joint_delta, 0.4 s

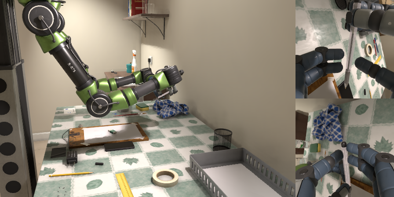R joints -4 23 89 -103 83 -92, 664 5 242, 38 61 -69, 23 -79 -57, 4, tips 0 -10 145, 12 11 146, -12 10 147. L joints 1 20 83 90 -94 77, 618 13 204, 24 -77 -59, -37 -64 67, 16, tips 0 23 129, 12 -9 130, -12 -10 130. Torso joints 597. Camera 201 -1233 552, 25 93 -26, 97 -26 0

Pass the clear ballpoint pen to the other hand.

R500500500500500500496t500508497i500494498m500493497 L501499502500499501517t500502500i500486500m500486500
